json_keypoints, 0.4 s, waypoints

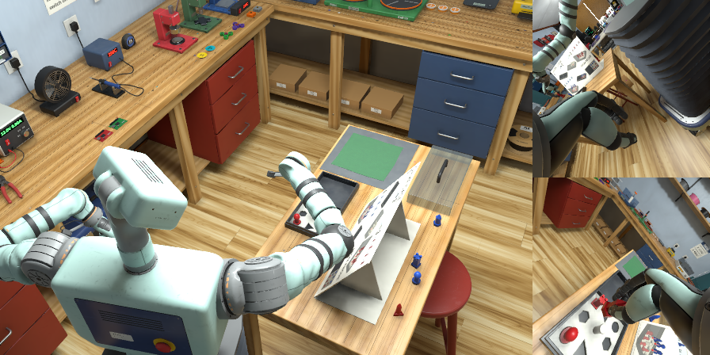R 622 -216 142, 0 0 -100, 98 -19 0, 9, tips 13 28 104, 18 49 105, 3 51 106. L 301 301 112, 0 0 -100, 0 100 0, 26, tips 12 -20 105, 18 -59 106, 4 -58 105. Base. Camera -537 -433 1320, 69 20 -69, 22 -97 -6
{"right": {"points": [622.4, -216.2, 262.1, 608.0, -213.2, 142.1, 636.8, -218.6, 142.1], "thumb": [12.5, 28.0, 104.4], "index": [18.1, 48.5, 105.3], "middle": [2.9, 51.3, 105.8]}, "left": {"points": [300.9, 300.7, 231.9, 300.8, 323.6, 111.9, 300.6, 277.7, 112.0], "thumb": [12.3, -20.0, 104.9], "index": [18.1, -58.5, 105.8], "middle": [3.5, -58.5, 105.3]}, "base": [0.0, 0.0, 0.000]}

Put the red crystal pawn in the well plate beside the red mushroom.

{"right": {"points": [622.6, -211.9, 181.0, 613.5, -210.2, 60.9, 632.9, -214.9, 61.0], "thumb": [12.8, 36.1, 102.2], "index": [17.3, 45.2, 104.3], "middle": [3.2, 46.5, 103.9]}, "left": {"points": [300.7, 300.5, 231.9, 300.7, 323.5, 111.9, 300.5, 277.4, 112.0], "thumb": [12.3, -20.1, 104.9], "index": [18.1, -58.4, 105.8], "middle": [3.6, -58.6, 105.3]}, "base": [0.1, 0.2, 0.000]}
